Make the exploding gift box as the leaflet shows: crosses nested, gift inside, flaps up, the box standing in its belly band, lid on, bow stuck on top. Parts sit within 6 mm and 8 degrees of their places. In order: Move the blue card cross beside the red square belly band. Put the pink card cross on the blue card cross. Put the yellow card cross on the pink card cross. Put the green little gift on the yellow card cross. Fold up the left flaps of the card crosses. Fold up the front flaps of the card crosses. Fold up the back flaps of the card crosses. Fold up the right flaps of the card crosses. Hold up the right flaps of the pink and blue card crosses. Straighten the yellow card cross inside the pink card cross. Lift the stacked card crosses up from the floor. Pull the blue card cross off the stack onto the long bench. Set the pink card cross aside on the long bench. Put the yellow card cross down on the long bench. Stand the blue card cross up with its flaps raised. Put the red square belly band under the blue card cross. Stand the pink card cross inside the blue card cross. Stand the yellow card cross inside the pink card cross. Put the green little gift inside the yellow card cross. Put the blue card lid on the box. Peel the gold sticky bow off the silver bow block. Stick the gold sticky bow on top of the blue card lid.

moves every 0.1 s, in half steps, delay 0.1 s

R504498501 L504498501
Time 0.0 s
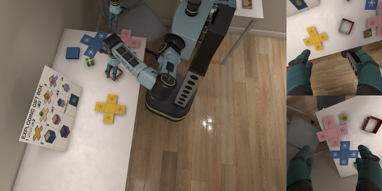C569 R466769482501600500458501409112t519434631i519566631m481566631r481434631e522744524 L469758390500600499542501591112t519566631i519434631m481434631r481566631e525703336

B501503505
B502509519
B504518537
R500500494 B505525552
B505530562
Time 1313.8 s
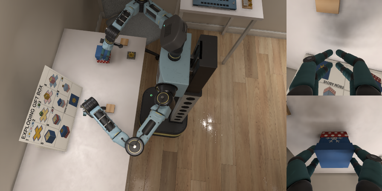C569 R442811450467594504489500401081t519452631i519549631m481549632r481452631e504765511 L423814349473593523494522403006t519511631i519489631m481488631r481511631e494770286

R502504500
R502504502
hold
R502502502
R502502500
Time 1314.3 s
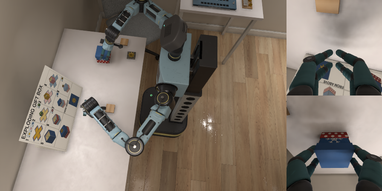C569 R442812450467594504489500401081t519452631i519549631m481549632r481452631e504765511 L423814349473593523494522403006t519511631i519489631m481488631r481511631e494770286

R502504500
R502504500
R502504502e500494500
hold
R502504502
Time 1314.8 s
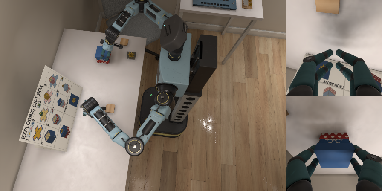C569 R442812450467594504489500401081t519452631i519549631m481549632r481452631e504766511 L423814349473593523494522403006t519511631i519489631m481488631r481511631e494770286

hold
R502506502
hold
R502500502
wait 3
R502500500
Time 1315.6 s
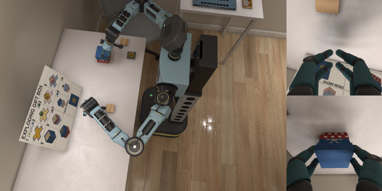C569 R442812450467594504489500401081t519452631i519549631m481549632r481452631e504765511 L423814349473593523494522403006t519511631i519489631m481488631r481511631e494770286

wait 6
Ri500489500m500490500r500510500
Rt500503500i500496500m500496500r500504500
Rt500499500i500501500m500501500r500499500
Rt500497500i500503500m500503500r500497500
Rt500495500i500505500m500505500r500495500
Rt500491500i500508500m500509500r500491500
Rt500493500i500506500m500505500r500493500
Rm500503500
hold
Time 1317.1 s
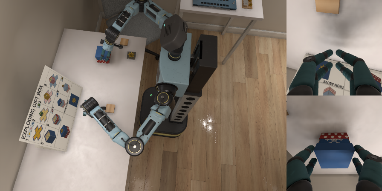C569 R442813449467594504489500401098t519443631i519557631m481558631r481444631e504765511 L423814349473593523494522403006t519511631i519489631m481488631r481511631e494770286

hold
R502494502
R504486499
R506476499
R508470499
R508466499
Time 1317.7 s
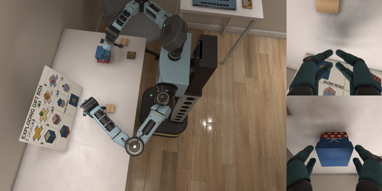C569 R443810449467594504489500401100t519442631i519558631m481558631r481442631e504764511 L423814349473593523494522403006t519511631i519489631m481488631r481511631e494770286

R506464499
R506468501
R506472501
R506476501
R504482501
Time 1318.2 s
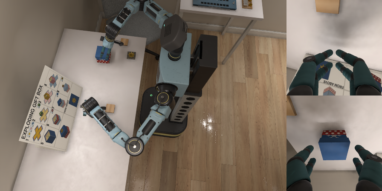C569 R444804449467594504489500401100t519442631i519558631m481558631r481442631e504762511 L423814349473593523494522403006t519511631i519489631m481488631r481511631e494770286

hold
hold
R502498500
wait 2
R512498502500500498500t500512500i500488500m500489500r500511500
R525496505501500494500
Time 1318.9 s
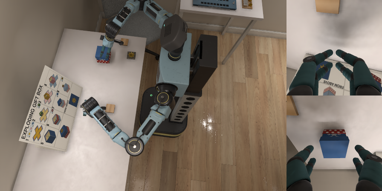C569 R444802449467594504489500401100t519442631i519558631m481558631r481443631e504761511 L423814349473593523494522403006t519511631i519489631m481488631r481511631e494770286

R541494506500500488500t500511500i500488500m500489500r500511500
R551490507500500484500t500511500i500489500m500490500r500511500
R560490510498500482500t500505500i500495500m500490500r500510500
R564490509497500480500t500504500i500495500m500496500r500504500
R564492511497500480500t500503500i500495500m500496500r500504500
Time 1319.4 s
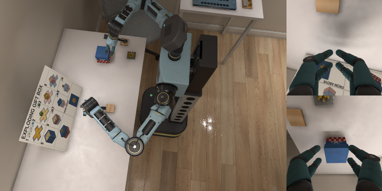C569 R453801451475597503489500401067t519459631i519542631m481541632r481459631e506761512 L423814349473593523493522403006t519511631i519489631m481488631r481511631e494770286

R564494509497500478500i500496500r500503500
R560500510499500480500t500506499i500491499m500491499r500509499
R558508510499500480500t500502500i500498500m500498500r500502500
R556516511500500482500t500499500i500501500r500499500e523500517
R554524511498500484500t500498500i500503500m500502500
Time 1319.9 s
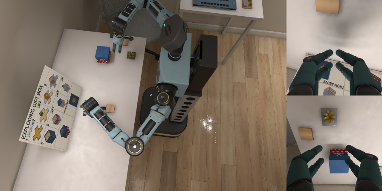C569 R465801452488599502489501401056t519464631i519536631m481536631r481465631e510761516 L423814349473593523494522403006t519511631i519489631m481488631r481511631e494770286

R552532511498500486500
R548538512498500488500
R542540510499500490500
R536536509499500490500
R529528508
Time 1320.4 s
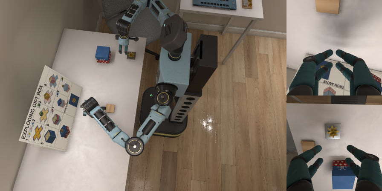C569 R475808455497600501490500401060t519462631i519538631m481538631r481462631e515762519 L423814349473593523493522403006t519511631i519489631m481488631r481511631e494770286

R521520505499500494500
hold
hold
hold
hold
hold
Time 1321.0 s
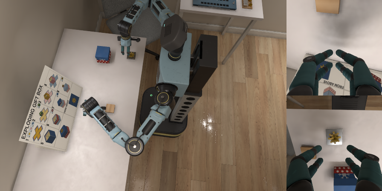C569 R478811455500600500490500401060t519462631i519538631m481538631r481462631e518764520 L423814349473593523494522403006t519511631i519489631m481488631r481511631e494770286

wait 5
R506504501t500505500i500495500m500495500r500505500
R510510501
R516518500t500505500i500495500m500495500r500505500
R522524499i500496500m500496500r500504500
R524526499t500506500i500491499m500491499r500509499
R526528498t500501500i500499500m500499500r500501500
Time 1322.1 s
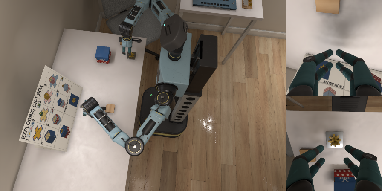C569 R481815455500600500490500401049t519468631i519533631m481532631r481468631e519765521 L423814349473593523494522403006t519511631i519489631m481488631r481511631e494770286

R524528499t500499500
R520532499
R516534498m500502500
R512536498
R510532499
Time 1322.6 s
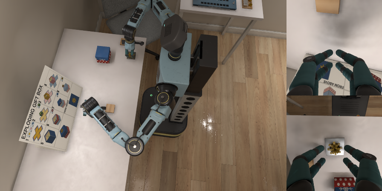C569 R485821455500600500490500401048t519468631i519532631m481531631r481469631e521767522 L423814349473593523494522403006t519511631i519489631m481488631r481511631e494770286

R510528501
R506522501
R504516499
R502510500
hold
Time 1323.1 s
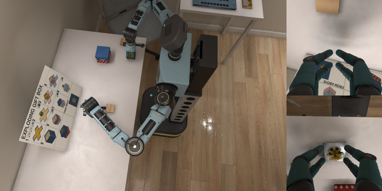C569 R486826455500600500490500401048t519468631i519532631m481532631r481469631e522769522 L423814349473593523493522403006t519511631i519489631m481488631r481511631e494770286

hold
hold
Rt500505500i500495500m500495500r500505500
hold
Rt500505500r500505500
Rt500505500i500495500m500499500r500506500
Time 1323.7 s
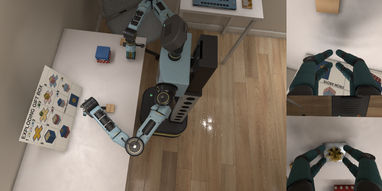C569 R486827455500600500490500401041t519472631i519529631m481529631r481471631e522769522 L423814349473593523494522403006t519511631i519489631m481488631r481511631e494770286

Rt500505500i500500501
Rt500500501i500501500r500506500
Rt500502499i500496499m500496499r500504499
Rt500505498i500490498m500490498r500509497
hold
hold
Rt500506499
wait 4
R502500500
R500498500t500504499i500492498m500492498r500507498
Rt500501500i500497499m500496499r500501499
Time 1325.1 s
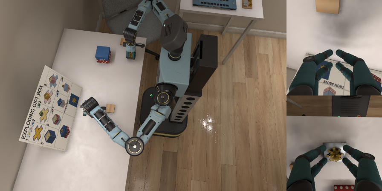C569 R486827455500600500490500401040t519473631i519529631m481529631r481474631e522769522 L423814349473593523494522403006t519511631i519489631m481488631r481511631e494770286

R500496500t500498500i500500499m500499500r500497500
R502496498t500497500i500501500m500501500r500497500
R502496498m500501500r500497500
hold
R502498500r500499500
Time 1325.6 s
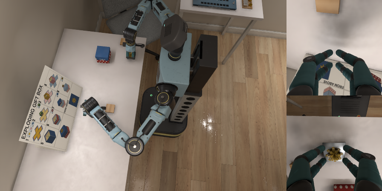C569 R486826454500600500490500401043t519470631i519529631m481529631r481470631e521769522 L423814349473593523494522403006t519511631i519489631m481488631r481511631e494770286

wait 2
Rt500505500i500495500m500495500r500505500
hold
Rt500505500i500495500
Rt500505500i500495500m500495500r500505500
Rt500505500i500495500m500495500r500505500
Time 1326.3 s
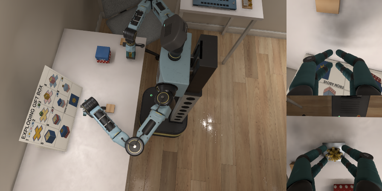C569 R486826454500600500490500401033t519475631i519525631m481525631r481475631e521769522 L423814349473593523494522403006t519511631i519489631m481488631r481511631e494770286

Rt500505500i500495500m500495500
Rt500502500i500495500m500495500r500505500
Rt500499500i500495500m500501500r500499500
Rt500503499i500496499m500495499r500504499
Rt500506498i500492497m500491497r500509497
Ri500494498m500493498r500508498
Rt500504499i500496498m500495498r500506498
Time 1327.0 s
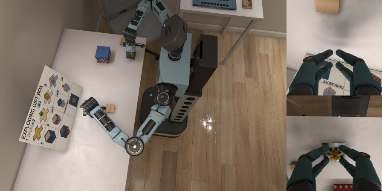C569 R486826454500600500490500401024t519480631i519519631m481520631r481479631e521769522 L423814349473593523494522403006t519511631i519489631m481488631r481511631e494770286

Rr500505499
hold
Ri500495499m500495499
Rr500506499
Rr500506498
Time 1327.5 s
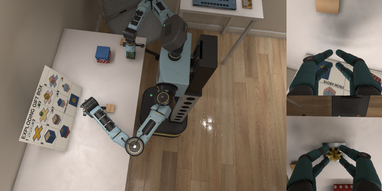C569 R486826454500600500490500401024t519480630i519520631m481521631r481479631e521769522 L423814349473593523494522403006t519511631i519489631m481488631r481511631e494770286

Ri500494498m500494498
hold
hold
R502498500t500505499i500492498m500492498r500508498
R502494500t500507498i500490497m500490497r500511497
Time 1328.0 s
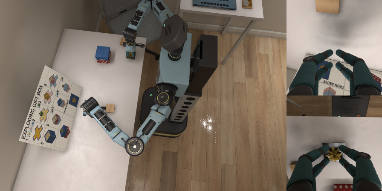C569 R486826454500600500490500401023t519480631i519519631m481520630r481479631e521769522 L423814349473593523494522403006t519511631i519489631m481488631r481511631e494770286

R502492500i500489497m500489497
R502488500i500489496r500512496
R500488500i500488496
R500486500m500489496
R502488502t499507498m500488496
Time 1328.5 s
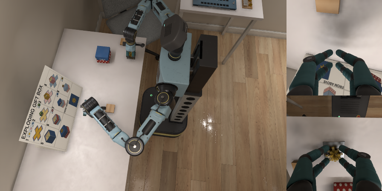C569 R485824454500600500490500401022t519481630i519519631m481520630r481480631e521769522 L423814349473593523494522403006t519511631i519489631m481488631r481511631e494770286

R502490502
hold
R502498500
hold
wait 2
R498490500
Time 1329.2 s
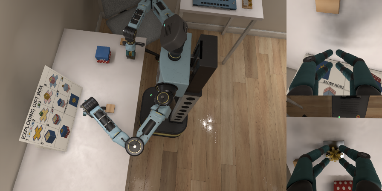C569 R486823454500600500490500401022t519481630i519519631m481520630r481480631e521768522 L423814349473593523494522403006t519511631i519489631m481488631r481511631e494770286

R494480501
R490464501
R486452504
R482446504
R480444505e485474492
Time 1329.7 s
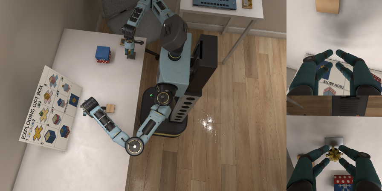C569 R484817455500600500490500401022t519481630i519519631m481520630r481480631e520767521 L423814349473593523494522403006t519511631i519489631m481488631r481511631e494770286

R478444503
R476446501
R471450498
R467458494
R458468492500498500500
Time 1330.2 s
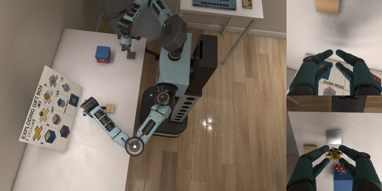C569 R478806455500600500490500401022t519481630i519519631m481520630r481480630e517762520 L423814349473593523494522403006t519511631i519489631m481488631r481511631e494770286

R452476490
R446482487500496500500
R446486485
R444488486500496502500
R444490487
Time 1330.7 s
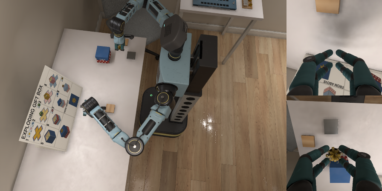C569 R468802453501600500491500400022t519481630i519519631m481520630r481480630e510761515 L423814349473593523494522403006t519511631i519489631m481488631r481511631e494770286

R444490487500496502500
R444490487
R444494487500496502500
R444496487
R444502491
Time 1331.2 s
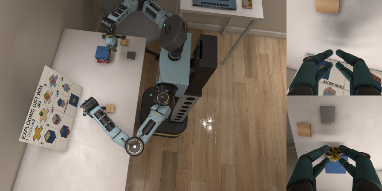C569 R455800450501600500494501400022t519481630i519519631m481520630r481480630e502760509 L423814349473593523494522403006t519511631i519489631m481488631r481511631e494770286

R447506493e474492471
R447514497
R448518501
R452520503
R458520506
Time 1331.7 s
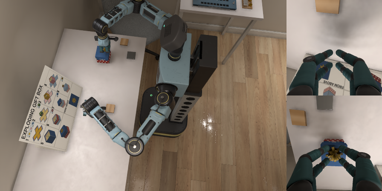C569 R444802449501600501494501400022t519481630i519519631m481520630r481480630e497760503 L423814349473593523494522403006t519511631i519489631m481488631r481511631e494770286

R467516507
R476512505
hold
hold
hold
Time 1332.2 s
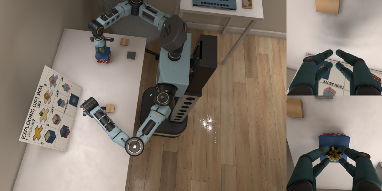C569 R438805450500600501494501400022t519481630i519519631m481520630r481480630e494761500 L423814349473593523494522403006t519511631i519489631m481488631r481511631e494770286

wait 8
R502500502
R500502502
R500504502
R500506502
R500506502
hold
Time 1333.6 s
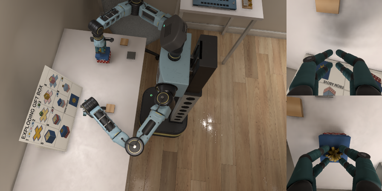C569 R438806450500600501494501400022t519481630i519519631m481520630r481480630e494761500 L423814349473593523494522403006t519511631i519489631m481488631r481511631e494770286

R500504502
R502504502
R502506502
R502506502
Rm501489497
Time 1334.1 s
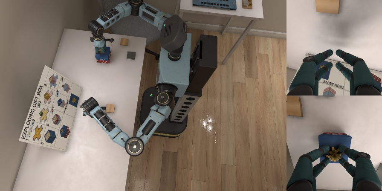C569 R437807450500600501494501400022t519481630i519519631m481520630r481480630e494762500 L423814349473593523494522403006t519511631i519489631m481488631r481511631e494770286

R502504502
R502504502
R502504500
R502504500
R502504500
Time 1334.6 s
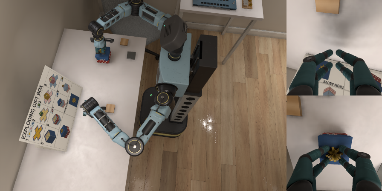C569 R437808450500600501494501400022t519481630i519519631m481520631r481480630e494762500 L423814349473593523494522403006t519511631i519489631m481488631r481511631e494770286

R502504502
R502506502
R502500502
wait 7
R502504502
R502506502
hold
R502506502
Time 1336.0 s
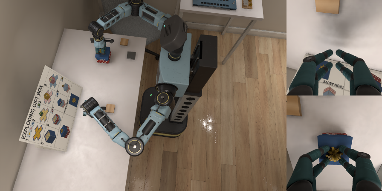C569 R437808450500600501494501400021t519481630i519519630m481519631r481480630e494762500 L423814349473593523493522403006t519511631i519489631m481488631r481511631e494770286

hold
R502508502
hold
hold
R502506502
hold
hold
R502508502
hold
hold
R502506502
hold
hold
R502508502
hold
hold
R502506502
hold
R502508502
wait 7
R502500502
R502502502
R502504502
hold
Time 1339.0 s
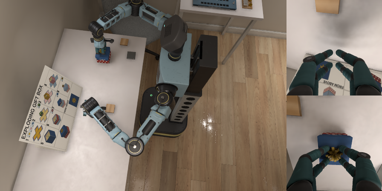C569 R437808450500600501494501400021t519481630i519519630m481519631r481480630e494763500 L423814349473593523494522403006t519511631i519489631m481488631r481511631e494770286

hold
R502502502
hold
R502500502
hold
R502498502
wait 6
R502498500
hold
hold
R502496502
hold
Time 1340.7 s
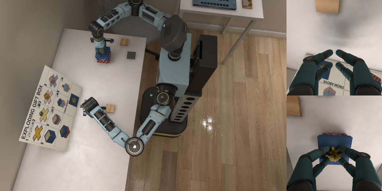C569 R437808450500600501494501400021t519481630i519519630m481520631r481480630e494762500 L423814349473593523494522403006t519511631i519489631m481488631r481511631e494770286

hold
hold
R502498500
R502496500
hold
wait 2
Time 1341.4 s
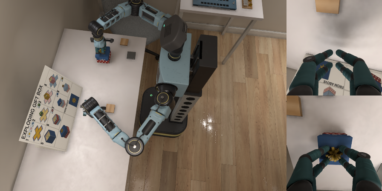C569 R437807450500600501494501400021t519481630i519519630m481520631r481480630e494762500 L423814349473593523494522403006t519511631i519489631m481488631r481511631e494770286

R502500502
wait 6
R502500500
hold
R502502500
R502502500t500506498i501488496m501488496r501512496
R502502500
R502502500
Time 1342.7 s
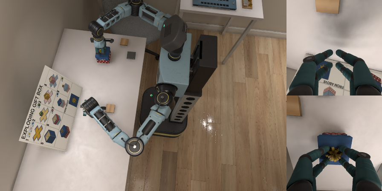C569 R437808450500600501494501400021t519481630i519519630m481519631r481480630e494762500 L423814349473593523494522403006t519511631i519489631m481488631r481511631e494770286

R502504502
hold
hold
R502504502
hold
hold
R502500502
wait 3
